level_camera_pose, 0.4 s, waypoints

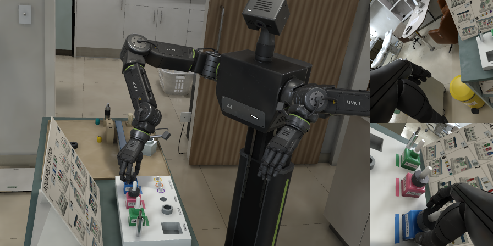R -90 742 1273, 0 100 2, -45 1 -89, 45, tips 13 10 105, 20 68 105, 5 68 105, -8 34 52, -18 33 47. L 289 546 1042, 0 100 0, 70 0 72, 81, tips 13 10 103, 18 -89 104, 3 -90 105, -11 -90 102, -24 -88 86. Base. Camera 836, 4 39 92, 99 -11 0
R478686568500600502455501411045t500500500i500500500m500500500r500500500l500500500 L572637511500600500570500572081t500500500i500500500m500500500r500500500l500500500 B500500500

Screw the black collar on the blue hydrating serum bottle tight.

R477685568499600500522500402045r500500502l501500502 L572637510
